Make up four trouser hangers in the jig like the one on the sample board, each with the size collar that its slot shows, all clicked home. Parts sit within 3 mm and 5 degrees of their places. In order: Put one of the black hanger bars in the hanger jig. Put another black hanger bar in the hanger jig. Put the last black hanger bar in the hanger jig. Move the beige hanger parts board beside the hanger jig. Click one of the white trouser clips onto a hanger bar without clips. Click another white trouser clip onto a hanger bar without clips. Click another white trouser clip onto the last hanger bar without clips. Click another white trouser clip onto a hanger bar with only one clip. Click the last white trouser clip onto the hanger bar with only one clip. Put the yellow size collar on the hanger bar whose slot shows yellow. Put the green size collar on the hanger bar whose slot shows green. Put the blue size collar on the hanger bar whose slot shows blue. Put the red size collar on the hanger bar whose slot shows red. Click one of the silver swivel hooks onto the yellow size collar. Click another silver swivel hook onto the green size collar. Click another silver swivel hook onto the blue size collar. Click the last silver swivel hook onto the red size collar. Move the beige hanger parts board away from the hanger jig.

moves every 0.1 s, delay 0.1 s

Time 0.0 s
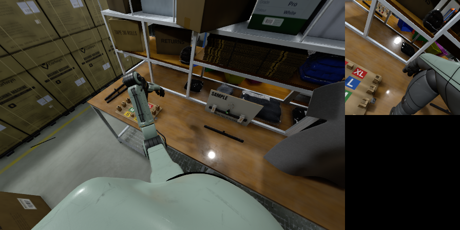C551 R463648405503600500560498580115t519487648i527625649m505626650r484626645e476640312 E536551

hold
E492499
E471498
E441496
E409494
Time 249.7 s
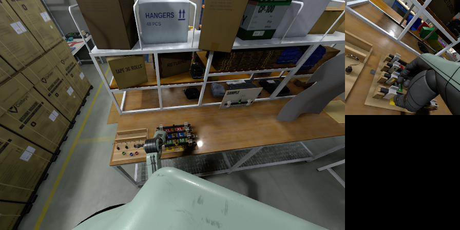C549 R470697354507600505525493597030t519532648i531581650m508581649r487549579e484673243 E431549

R454502495502517505500
R455502494501517505500
R456503494501517504500
R457505495501516504500
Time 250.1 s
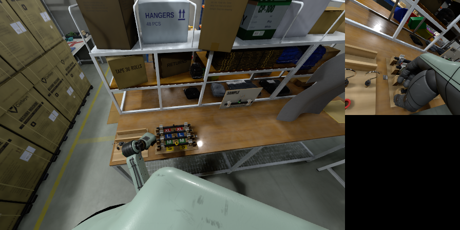C549 R450698352502600508550493586030t519532648i531581650m508581649r487549579e479672249 E431549

R458507496501516505500
R458508497501517505500
R457508497501517504500
R457508497501517504500
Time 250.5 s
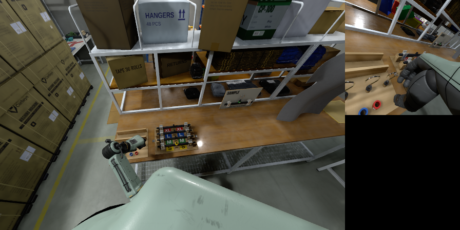C549 R431701351498599510572494570030t519532648i531581650m508581649r487549579e468669257 E431549

R456510498501517504500
R456514500501515504500
R456518501501512504500
R463521501501508503500
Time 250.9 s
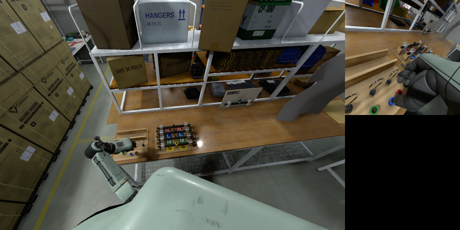C549 R412707351496599514587497550030t519532648i531581650m508581649r487549579e453663266 E431549

R472522501500505502500
R484521501
R495517501
R501510500
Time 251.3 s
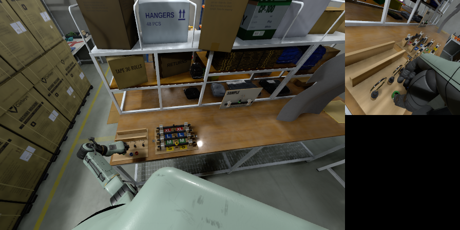C549 R401716352495599514590498544030t519532648i531581650m508581649r487549579e447660269 E431549

hold
hold
R500500500500500500500
R500501500t500501500i500498500m500499500
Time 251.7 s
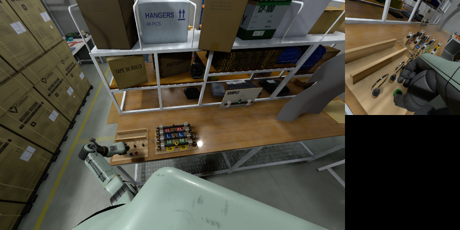C549 R401718352495599514590499544030t519532648i531581650m508581649r487549579e447660269 E431549

R501508499497500498500t500504500i500495500m500496500
R502515499495500497500t500504500
R501517500496500498500t500504500i500495500m500496500
R499516500498500499500t500504500i500495500m500496500
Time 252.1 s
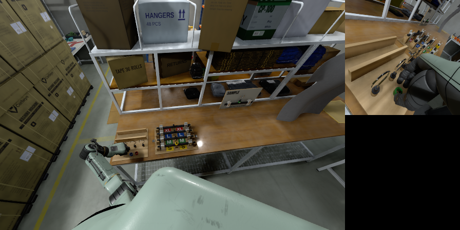C549 R402723351497599510590498544022t520535648i531576650m508577649r487549579e445658271 E431549

R499510500499500500500i500495500m500496500
R500502500t500504500i500495500m500496500
Rt499500500i500499500m500501501
Rt500506498i499498499m500499499r500500499
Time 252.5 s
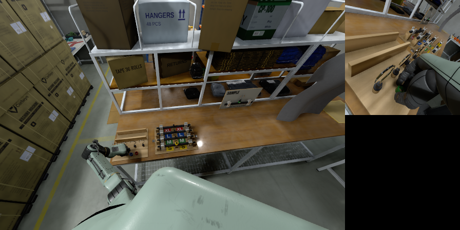C549 R402726351498600508590498544016t520537649i531571650m508573650r487549579e445658272 E431549

Rt501512496i499495498m500497498r500500496
Rt502515496i499493498m500495498
Rr500500496
Ri498493497m500494498r500500497
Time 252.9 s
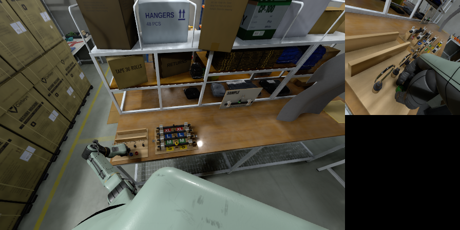C549 R402726351498600508590498544013t520540648i531571650m508574649r487549576e445658272 E431549

R500499500i498492497m500493498r500500497
R501490500r500501497
R502477500
R504465501t501513496i499493498r500501497
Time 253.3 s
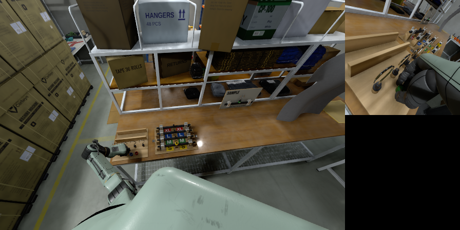C549 R402723351498600508590499544013t520540648i531571650m508573649r487549572e446658271 E431549

R509459502500499500500
R523464504499496500500r500501497
R537473507499493501500
R546481507499489502500
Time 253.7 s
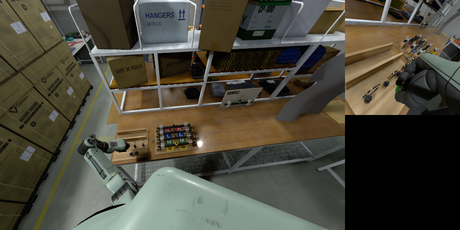C549 R409707352496600508588500548013t520540648i531571650m508573649r487550569e453662269 E431549

R549485506498485502500
R549488507498483503500
R547489509498482503500
R546491510498482503500
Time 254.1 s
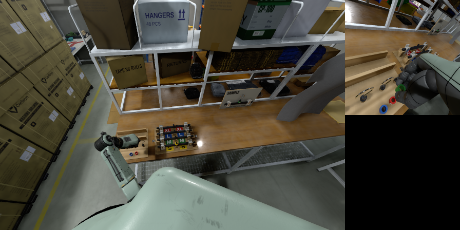C549 R430700355490599503574506567013t520540648i531571650m508573649r487551568e469669262 E431549

R546493511499483503500
R546494511499483503500
R545496511498483503500
R544497512498482503500
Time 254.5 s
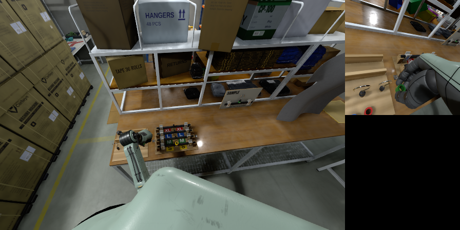C549 R450697359485599496552511585013t520540648i531571650m508573649r487551568e479670258 E431549

R544497513499482503500
R545497516499483503500
R545497518498483503500
R544499518498482503500
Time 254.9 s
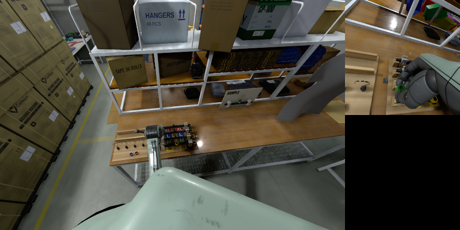C549 R469695365481598488526516595013t520540648i531571650m508573649r487551568e485669264 E431549

R544502518499482503500
R545505519499483503500
R545507519498485502500
R542511519499489501500
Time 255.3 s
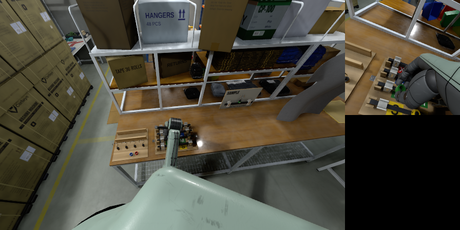C549 R489697372480596481499520598013t520540648i531571650m508573649r487551568e494665277 E431549

R536514517500493501500
R523517511500496501500
R510518505
R503513501
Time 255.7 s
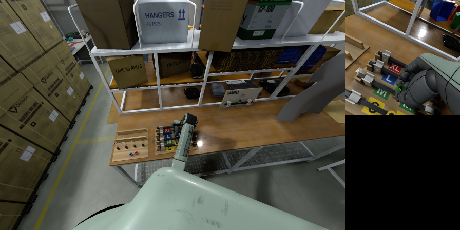C549 R502703378480595477488521597013t520540648i531571650m508573649r487551568e500661283 E431549

hold
hold
Rt502513496m499493497r500501499
hold
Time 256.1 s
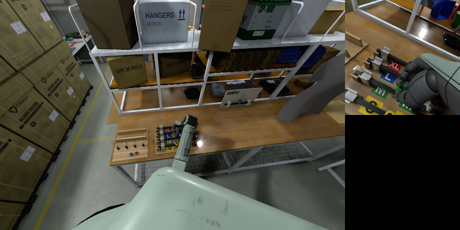C549 R503706378481596478488520597013t520540648i531571650m508573649r487551568e500661283 E431549

hold
R501502499501500498500
R502505498502499497500
R501504496502499499500
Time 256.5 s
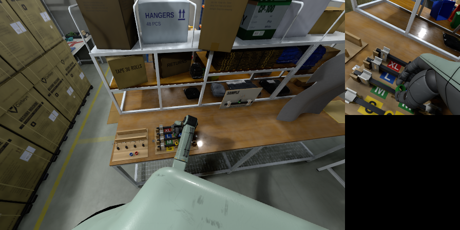C549 R504706378483596479489520597013t520540648i531571650m507573649r487552567e499662281 E431549

R499502495501500500500
R499502497501500500500
R499503498503500499500
R498503498508500496500
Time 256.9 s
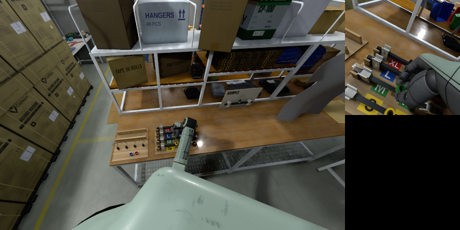C549 R504708377483597481488517598013t520540648i531571650m507573649r487552567e498663278 E431549

R497502497512500494500
R498500497508500496500
hold
hold
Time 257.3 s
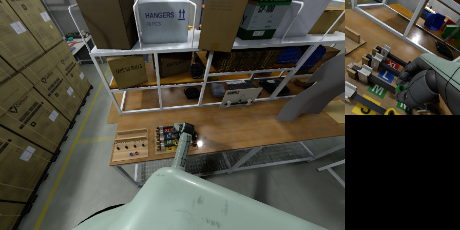C548 R503708377490599493489506599013t520540648i531571650m507573649r487552567e496666272 E431549

hold
hold
hold
R499502498506500498500
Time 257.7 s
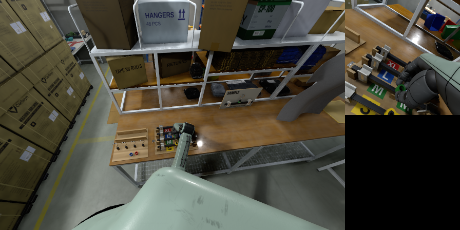C549 R503709376490599493489506599013t520540648i531571650m507573649r487552567e496666271 E431549

R499505497511500496500
R499507497508500497500
R499507499
hold
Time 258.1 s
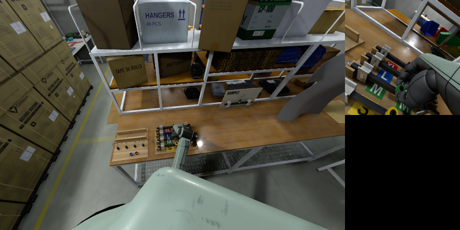C549 R503711376494600503489496599013t520540648i531571650m507573649r487552567e494669265 E431549

hold
R500501500
hold
Rt501509497i498494498m500495498
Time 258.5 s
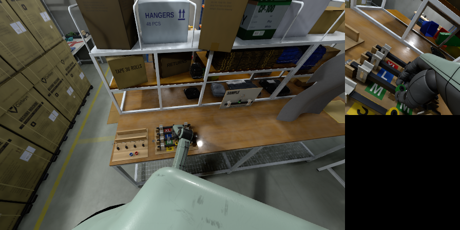C549 R503712376493600503489496599013t520540648i531571650m507573649r487552567e494669265 E431549

R500499500t500503499i499498499m500498499
Rt500499500i500501500m500501500
hold
Ri500501500m500501500
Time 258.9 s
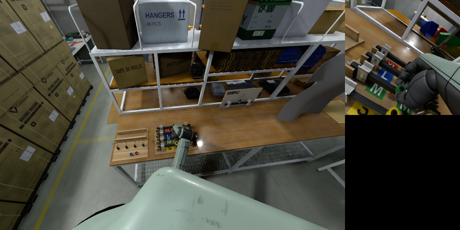C549 R503712376493600503489496599016t520538648i531572650m507574649r487552567e494669265 E431549

Rt500499500i500501500m500501500
Rt500497500i500503500m500503500
Rt500493500i500508500m500507500r500499504
R500497500t500495500m501506500r500498506
